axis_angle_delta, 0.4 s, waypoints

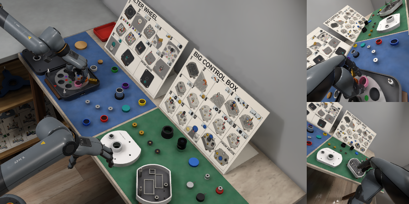R 465 -317 1073, 0 0 -100, 100 0 0, 96, tips 17 -13 122, 29 106 123, 6 107 125, -18 107 121. L 550 228 923, 0 0 -100, -90 43 0, 11, tips 17 -27 123, 25 -65 124, 6 -44 74, -13 -40 66. Base. Camera 291 -1117 2180, 30 64 -71, 93 -35 8

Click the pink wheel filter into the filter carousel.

right position: 0.0 -0.1 0.0
left position: 0.0 0.0 -0.1; rotation: -0.76 0.63 -0.13 0.4; gripper: 0.1; thumb: 0.0 -0.6 -0.1; index: 0.0 0.6 0.0; middle: 0.0 0.0 -0.1; ring: 0.0 0.0 0.0
base: 0.0 0.0 0.0
